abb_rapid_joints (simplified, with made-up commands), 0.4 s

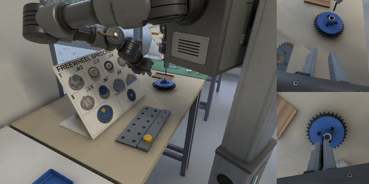R joints 100 19 -119 121 -63 -4 -67, 422 -151 1015, 0 0 -100, -97 26 0, 5. L joints 79 35 -112 136 -24 -39 -91, 374 38 1030, 24 -66 -71, -94 -34 0, 24. Torso joints 872. Base. Camera -264 600 1358, 70 -56 -45, -63 -78 0
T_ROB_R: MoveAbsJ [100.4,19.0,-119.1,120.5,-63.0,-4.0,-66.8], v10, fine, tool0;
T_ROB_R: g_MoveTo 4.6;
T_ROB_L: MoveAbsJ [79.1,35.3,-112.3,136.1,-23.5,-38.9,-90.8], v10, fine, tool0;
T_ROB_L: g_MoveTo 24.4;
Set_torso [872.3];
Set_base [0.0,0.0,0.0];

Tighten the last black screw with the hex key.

T_ROB_R: MoveAbsJ [102.6,18.6,-122.6,119.2,-58.9,-2.8,-122.9], v40, fine, tool0;
T_ROB_R: g_MoveTo 0.3;
T_ROB_L: MoveAbsJ [79.3,35.3,-112.3,136.2,-23.7,-38.8,-90.5], v10, fine, tool0;
Set_torso [871.4];
